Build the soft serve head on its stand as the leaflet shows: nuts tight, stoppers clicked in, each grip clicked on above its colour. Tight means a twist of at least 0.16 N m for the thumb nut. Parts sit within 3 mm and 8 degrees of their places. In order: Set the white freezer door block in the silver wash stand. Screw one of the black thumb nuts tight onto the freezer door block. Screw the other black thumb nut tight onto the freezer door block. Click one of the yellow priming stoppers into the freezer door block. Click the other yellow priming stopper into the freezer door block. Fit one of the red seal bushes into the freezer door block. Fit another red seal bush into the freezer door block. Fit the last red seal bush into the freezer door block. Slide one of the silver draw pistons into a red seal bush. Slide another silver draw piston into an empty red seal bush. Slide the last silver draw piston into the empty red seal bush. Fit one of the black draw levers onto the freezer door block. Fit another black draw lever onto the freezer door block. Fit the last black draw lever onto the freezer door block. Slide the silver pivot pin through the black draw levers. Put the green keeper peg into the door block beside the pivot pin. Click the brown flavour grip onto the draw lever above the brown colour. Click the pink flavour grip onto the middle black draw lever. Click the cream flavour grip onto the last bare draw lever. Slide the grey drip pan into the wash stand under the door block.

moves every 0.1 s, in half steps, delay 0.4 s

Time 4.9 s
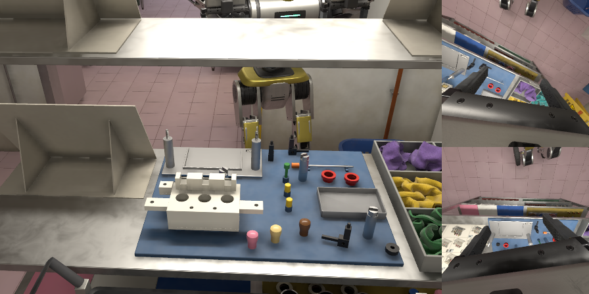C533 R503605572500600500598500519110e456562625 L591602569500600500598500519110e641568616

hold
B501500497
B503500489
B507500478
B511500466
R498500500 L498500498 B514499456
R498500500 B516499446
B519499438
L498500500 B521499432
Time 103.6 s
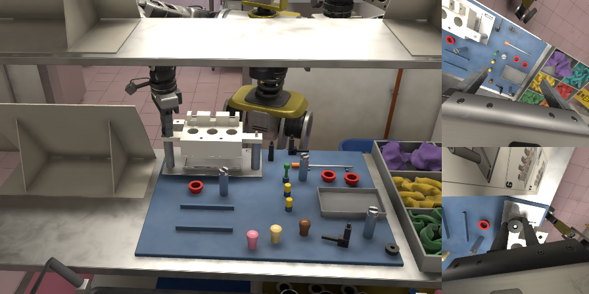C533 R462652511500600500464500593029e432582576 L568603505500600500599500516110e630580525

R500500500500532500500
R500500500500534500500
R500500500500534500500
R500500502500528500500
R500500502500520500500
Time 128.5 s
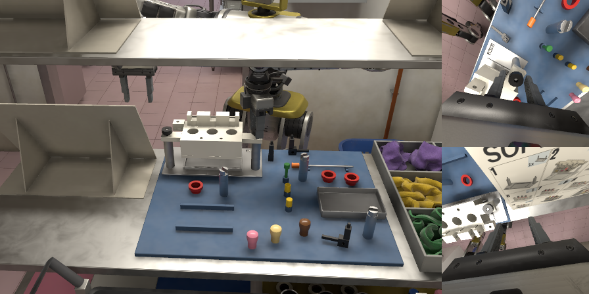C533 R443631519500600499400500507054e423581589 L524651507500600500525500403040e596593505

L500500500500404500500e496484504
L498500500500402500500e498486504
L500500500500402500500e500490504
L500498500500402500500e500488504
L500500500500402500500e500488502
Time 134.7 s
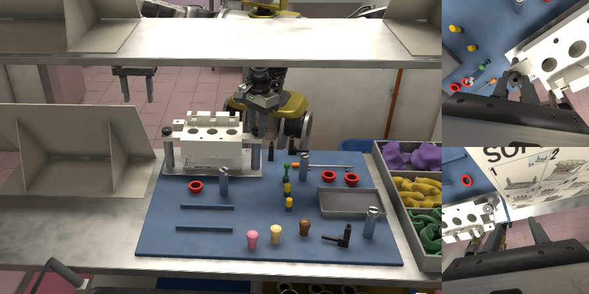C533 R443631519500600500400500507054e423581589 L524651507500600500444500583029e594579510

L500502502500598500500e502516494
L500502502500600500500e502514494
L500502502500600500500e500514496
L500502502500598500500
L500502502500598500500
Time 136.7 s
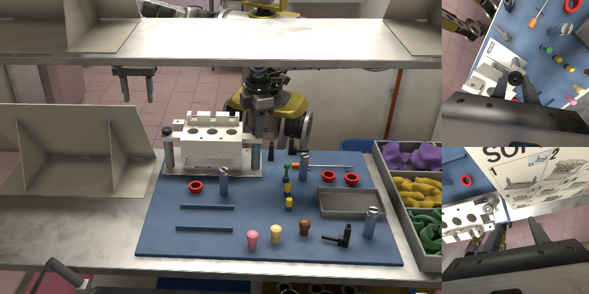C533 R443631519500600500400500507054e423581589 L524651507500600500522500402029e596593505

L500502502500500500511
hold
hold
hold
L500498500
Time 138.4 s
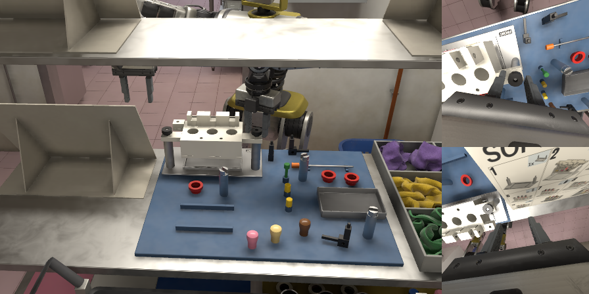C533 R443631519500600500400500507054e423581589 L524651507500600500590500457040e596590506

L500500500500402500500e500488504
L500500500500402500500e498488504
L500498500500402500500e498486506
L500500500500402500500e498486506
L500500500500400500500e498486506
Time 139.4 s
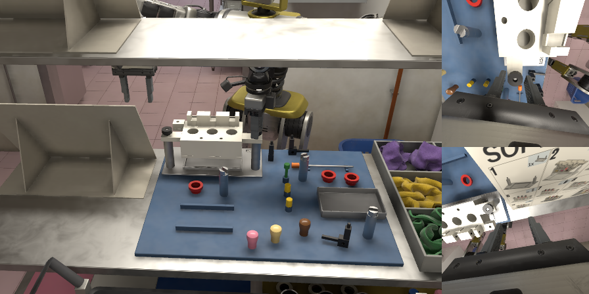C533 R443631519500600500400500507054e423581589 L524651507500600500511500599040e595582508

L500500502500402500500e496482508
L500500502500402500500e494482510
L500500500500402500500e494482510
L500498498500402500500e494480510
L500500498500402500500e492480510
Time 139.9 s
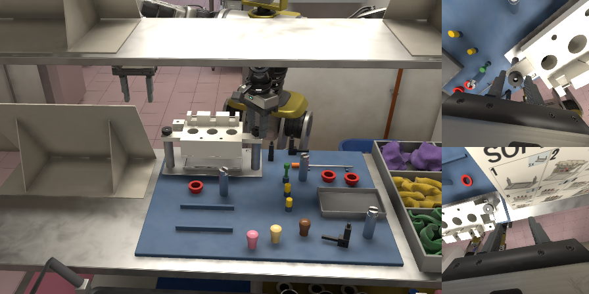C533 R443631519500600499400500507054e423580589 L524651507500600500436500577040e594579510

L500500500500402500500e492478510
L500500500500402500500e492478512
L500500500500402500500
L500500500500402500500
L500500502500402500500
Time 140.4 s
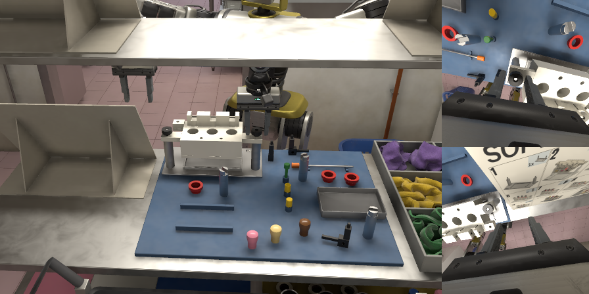C533 R443631519500600499400500507054e423581589 L524651507500600500400500497040e592573512

L500500502500412500500
L500500500500432500500
L500500500500456500500
hold
L500500500500496500500
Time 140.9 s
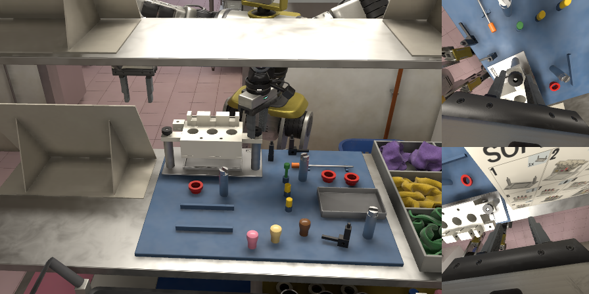C533 R443631519500600500400500507054e423581589 L524651507500600500448500415040e589567516

hold
hold
L500500500500500500495
hold
L500500500500500500495
hold
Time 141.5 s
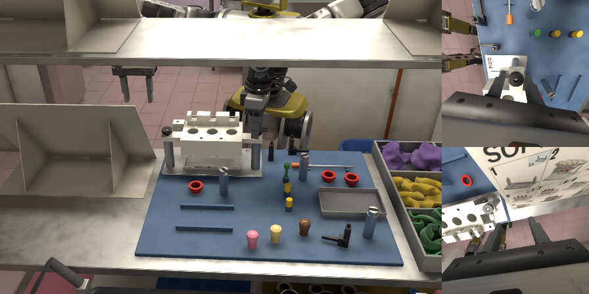C533 R443631519500600499400500507054e423581589 L524651507500600500472500404040e589565517

L500500502502500500495
hold
L500500502500500500495
L500502502
L500502502500512500500
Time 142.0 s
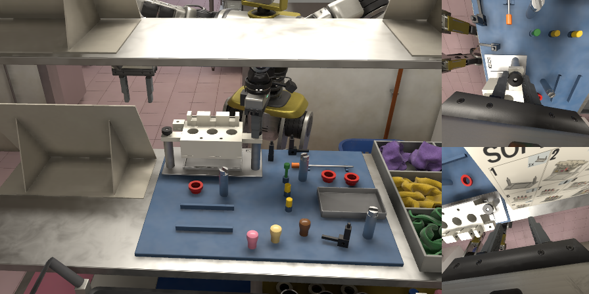C533 R443631519500600500400500507054e423581589 L524651507500600500473500404030e589565517

L500502502500532500500
L500502502500556500500
L500502502500578500500
L500502502500594500500e508520486
L500502502500600500500e508520488
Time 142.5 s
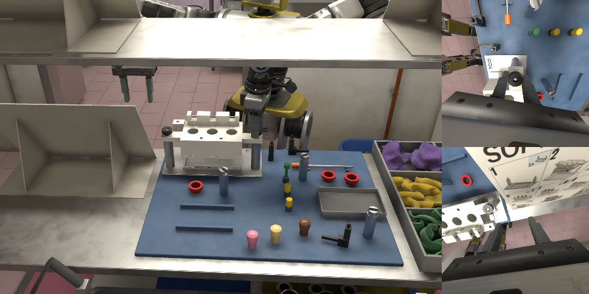C533 R443631519500600500400500507054e423581589 L524651507500600500467500406029e589566517

L500502502500600500500e508522488
L500502502500600500500e510524486
L500502502500600500500e508522486
L500502502500600500500e508522488
L500502502500600500500e508522490
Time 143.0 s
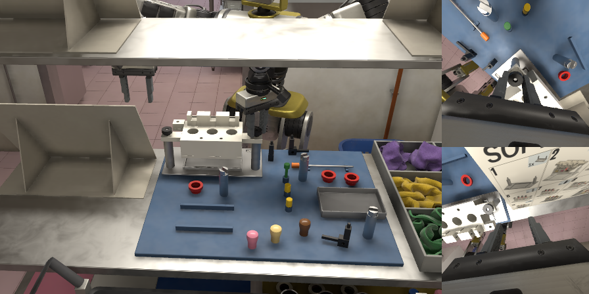C533 R443631519500600500400500507054e423581589 L524651507500600500407500463029e592571513

L500502500500600500500e506522490
L500502500500600500500e504520490
L500500502500598500500e504518492
L500502502500598500500e504518492
L500502502500598500500e504518492
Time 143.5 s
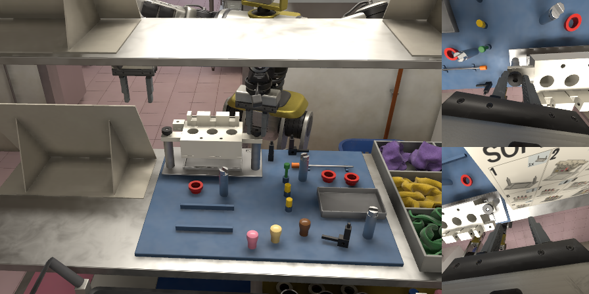C533 R443631519500600500400500507054e423581589 L524651507500600500414500551029e594577511

L500502500500600500500e504518492
L500502500500600500500e502518494
L500502500500598500500e502518494
L498502500500598500500e502516494
L498502500500598500500e502514494
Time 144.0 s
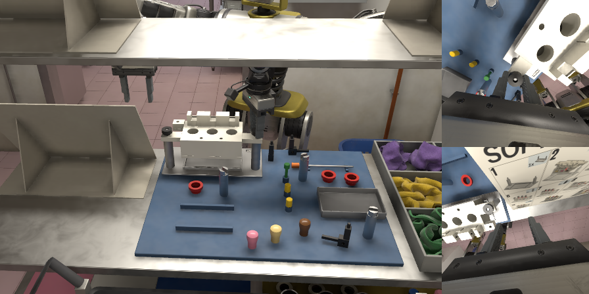C533 R443631519500600499400500507054e423580589 L524651507500600500478500597029e595581509

L500502500500598500500e502514496
L500502500500598500500e502514496
L500502500500600500500
L500502500500600500500
L500502500500598500500
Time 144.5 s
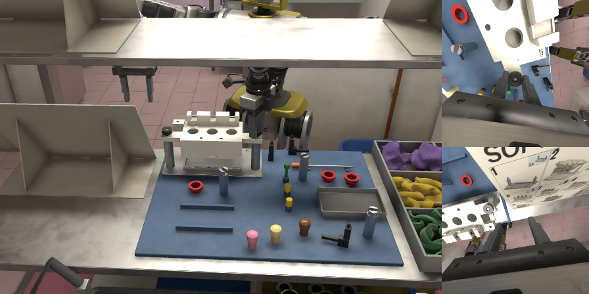C533 R443631519500600499400500507054e423580589 L524651507500600500570500572029e595586507

L500502500500598500500
L500502500500598500500e502508498
L500502500500598500500e502506498
L500500502500598500500e502508498
L500500502500598500500e502510498
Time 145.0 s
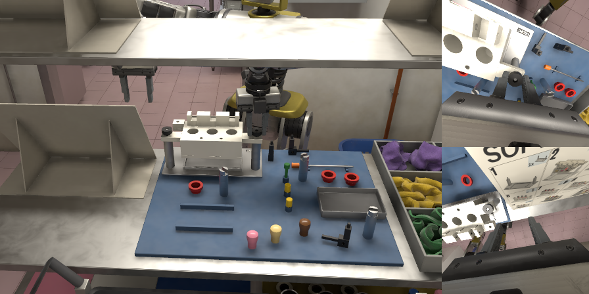C533 R443631519500600499400500507054e423580589 L524651507500600500600500498029e596589506

L500500502500600500500e502512498
L500500502500588500500e502510498
L500500502500568500500e500506498
L498502502500544500500
L498502502500520500500
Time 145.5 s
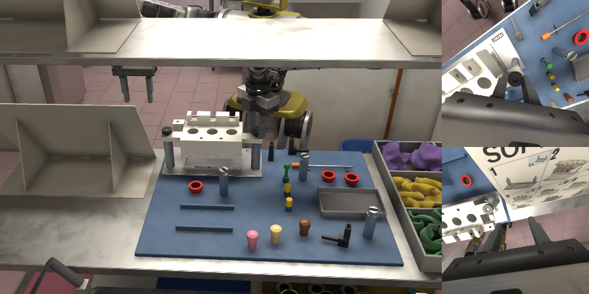C533 R443631519500600500400500507054e423581589 L524651507500600500553500415029e596592505

hold
hold
L500500502500500500515
L500502502500500500511
hold
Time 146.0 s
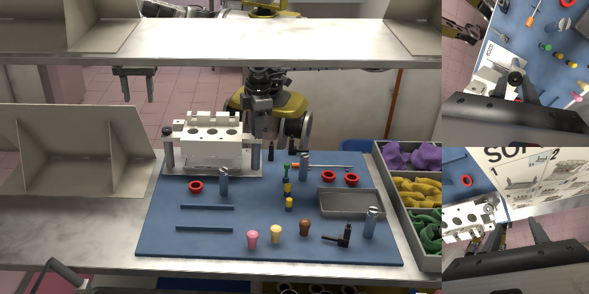C533 R443631519500600499400500507054e423580589 L524651507500600500520500402029e596593505

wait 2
L498498500
L498498500500496500500
L500498498500480500500
L500498498500458500500
L500500500500432500500
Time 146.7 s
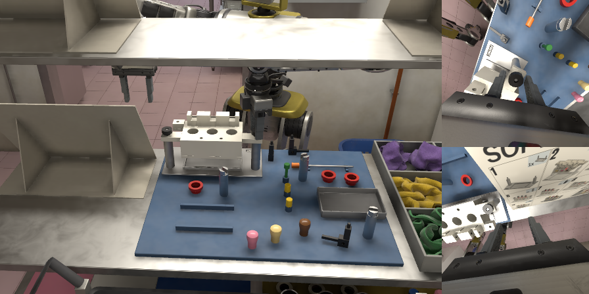C533 R443631519500600500400500507054e423581589 L524652507500600500520500402040e596593505

L500500502500412500500e502488504
L502500502500404500500e502486504
L502500500500402500500e502486504
L500500498500402500500e502488502
L500500500500402500500e500490502
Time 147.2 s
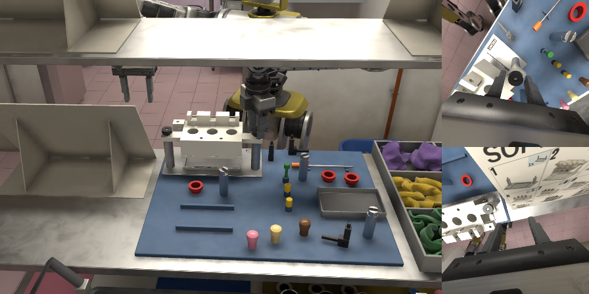C533 R443631519500600500400500507054e423581589 L524651507500600500555500417040e596592505

L500500500500402500500e500488504
L500500500500402502500e500488504
L500500498500402500500e500488504
L500500500500402500500e500488504
L500500500500400500500e500488504
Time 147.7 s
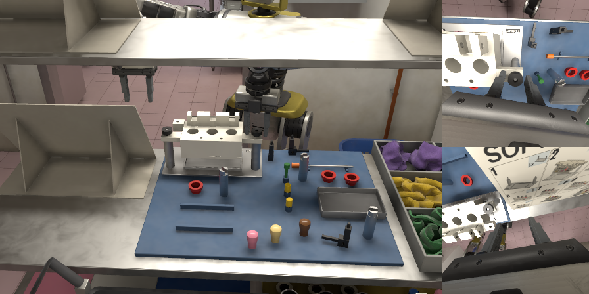C533 R443631519500600499400500507054e423580589 L524651507500600500598500482040e596589506

L500498500500400500500e500486504
L500500500500402500500e498484504
L500502500500402500500e498486504
L500500500500402500500e498486506
L500500500500402500500e498484506
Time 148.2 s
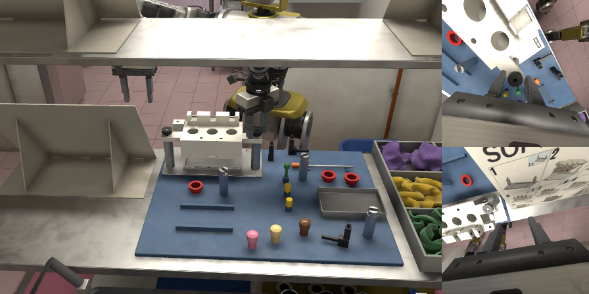C533 R443631519500600500400500507054e423581589 L524651507500600500574500567040e596586507

L500500500500402500500e498484506
L500500500500402500500e498484506
L500500502500402500500e498484506
L500498500500402500500e496482508
L500500500500402500500e496482508
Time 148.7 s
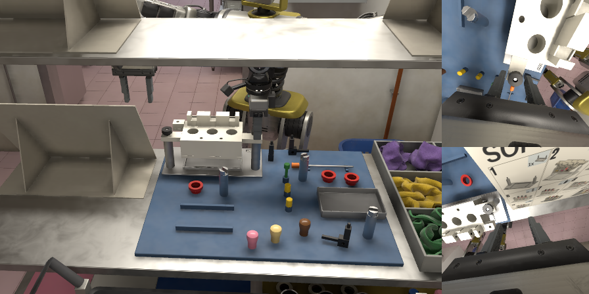C533 R443631519500600500400500507054e423581589 L524651507500600500493500600040e595582508

L500500500500402500500e494482508
L500500500500402500500e494480510
L500498500500402500500
L500500500500402500500
L500500500500402500500
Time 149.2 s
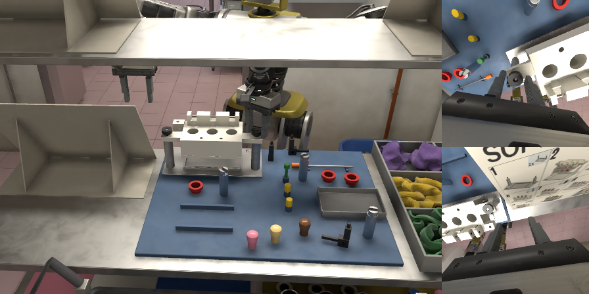C533 R443631519500600500400500507054e423580589 L524651507500600500413500549040e594577511

L500500500500402500500
L500500500500402500500e488474514
L500500500500402500500e485472516
L500500500500404500500e485474516
L500500500502420500500
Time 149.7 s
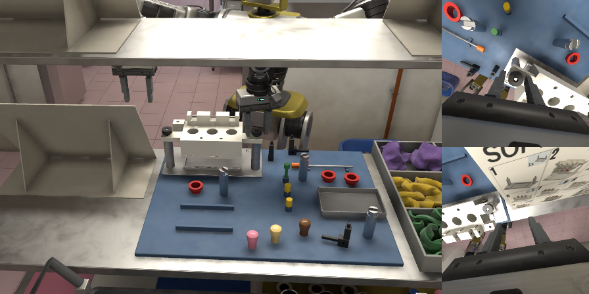C533 R443631519500600500400500507054e423581589 L524651507500600500405500470040e592573513

L500500498502444500500
L500500498500470500500
L500500500
hold
hold
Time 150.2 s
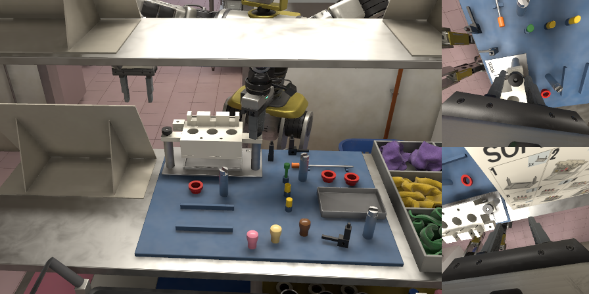C533 R443631519500600499400500507054e423580589 L524651507500600500460500409040e589566516

L500500500500500500495
hold
hold
L500500500500500500495
hold
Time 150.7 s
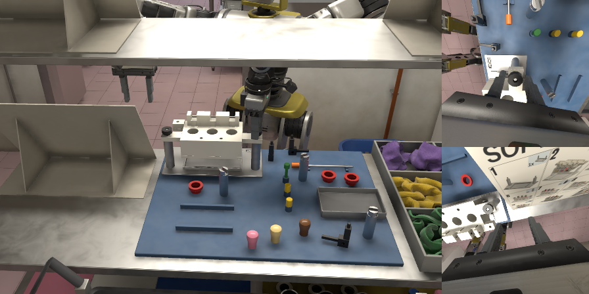C533 R443631519500600500400500507054e423581589 L524651507500600500472500404040e589565517

L500500500500500500495
hold
L500500500500500500495
hold
hold
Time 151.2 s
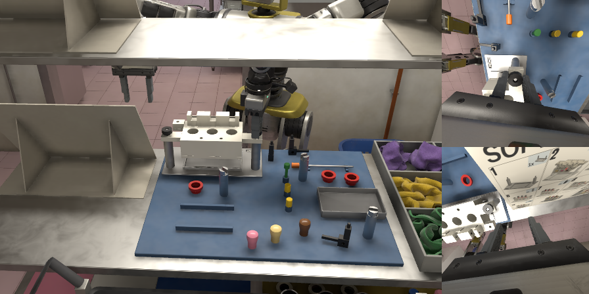C533 R443631519500600499400500507054e423581589 L524651507500600500473500404028e589565517

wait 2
L500502500500504500500
L500502500500520500500
L500504500500542500500
L500502500500568500500
L500502500500588500500
L500502500500598500500
L500502500500598500500
L500502502500598500500
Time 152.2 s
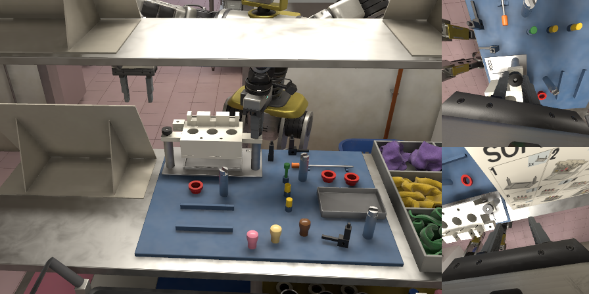C533 R443631519500600499400500507054e423580589 L524651507500600500458500409027e589567516

L500502502500598500500e506518490
L500502502500598500500e506516492
L502502502500598500500e508518492
L500502502500600500500e508520490
L500502500500600500500e506520490
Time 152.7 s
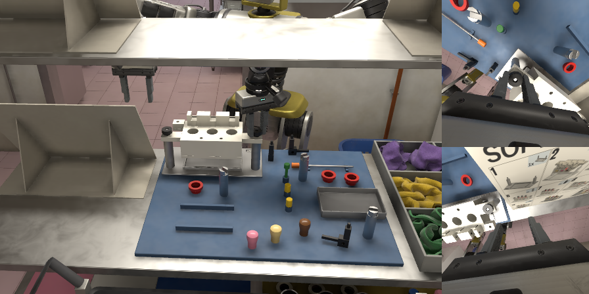C533 R443631519500600500400500507054e423580589 L524651507500600500402500481027e592574512

L500502500500598500500e506520492
L500502500500598500500e506520492
L502502500500598500500e506518492
L502502502500598500500e504516494
L502502500500598500500e504516494
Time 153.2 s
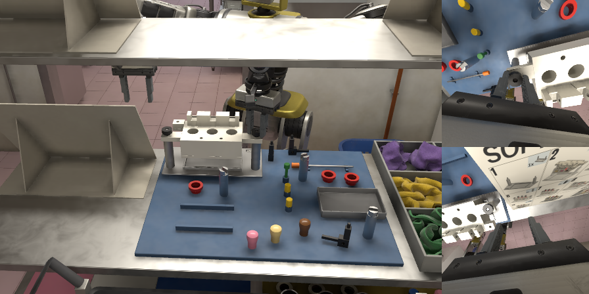C533 R443631519500600499400500507054e423580589 L524651507500600500419500559027e594578510

L502502500500598500500e504516494
L502502500500598500500e502516494
L502502500500598500500e502516494
L502502500500600500500e502516496
L502502500500600500500e500514496
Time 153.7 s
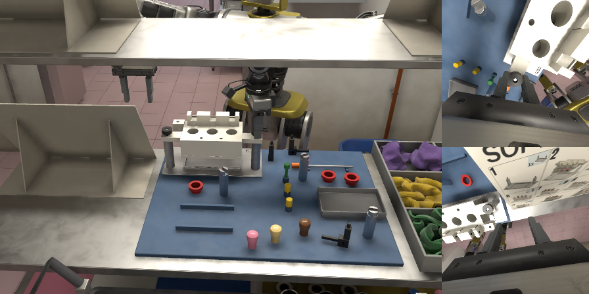C533 R443631519500600500400500507054e423581589 L524652507500600500496500600027e595582508

L502502500500598500500
L500502500500598500500
L500502500500598500500
L500502500500598500500
L500502500500598500500e500508498
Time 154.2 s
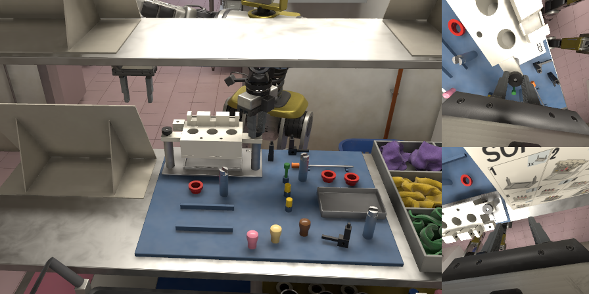C533 R443631519500600500400500507054e423581589 L524652507499600500576500565027e596586507

L500502500500598500500e500506498
L500502500500598500500e500508498
L500502500500600500500e502510498
L500502500500600500500
L500502500500596500500
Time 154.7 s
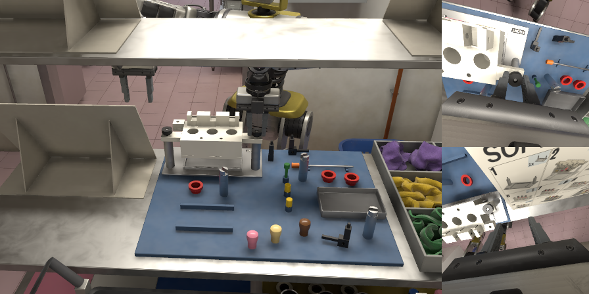C533 R443631519500600500400500507054e423580589 L524652507500600500596500472027e596590506

L500502500500578500500
L500502500500556500500
L500502500500530500500
hold
L500502500500502500500
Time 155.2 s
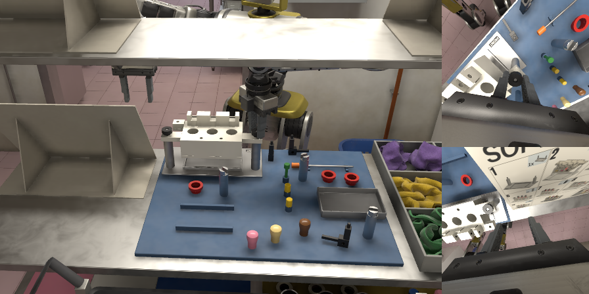C533 R443631519500600500400500507054e423581589 L524652507500600501546500411027e596593505

hold
hold
L500502500500498500515
L500502500500498500513
hold
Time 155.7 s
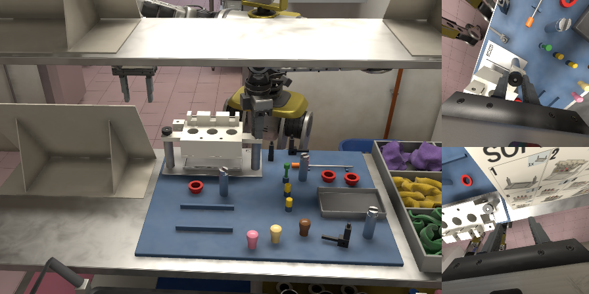C533 R443631519500600499400500507054e423581589 L524652507500600500520500402027e596594505

hold
hold
hold
L500498500500498500500
L500498500500480500500
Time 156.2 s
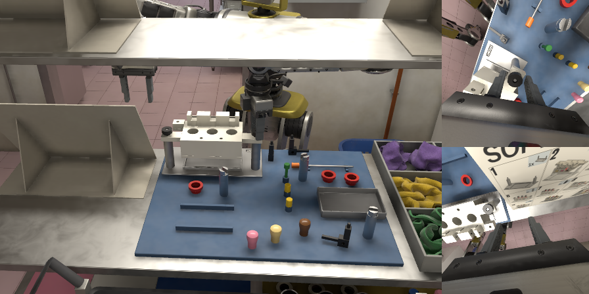C533 R443631519500600499400500507054e423581589 L524652507500600500521500402040e596594505

L500500500500458500500e500490502
L500500500500432500500e500486502
L500500500500414500500e500488502
L498500500500404500500e500490502
L498500500500402500500e498490504
L500500500500402500500e500488504
L502500500500402500500
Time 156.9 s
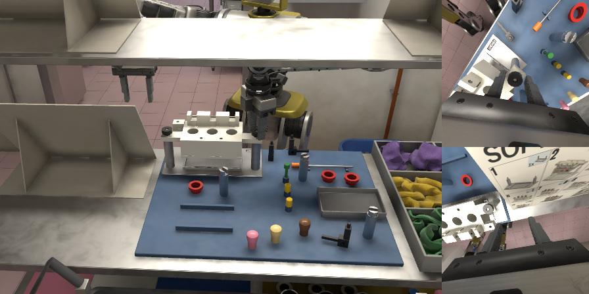C533 R443631519500600499400500507054e423580589 L524652507500600500555500417040e596592505

L502498500500402500500
L500500500500402500500
L498500500500400500500e498484504
L500500500500400500500e498482504
L500498500500402500500e498484504
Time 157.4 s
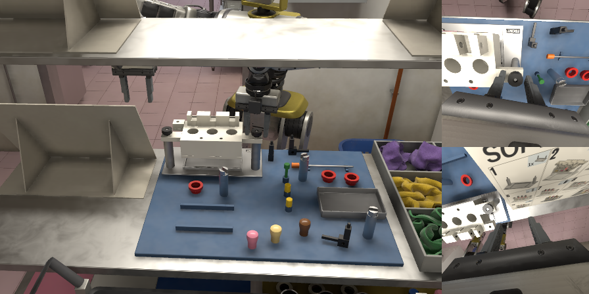C533 R443631519500600499400500507054e423581589 L524652507500600500600500491040e596589506

L500500500500402500500e498488504
L498500500500402500500e498488506
L498500500500402500500e498486506
L500500500500402500500e498484506
L500498500500402500500
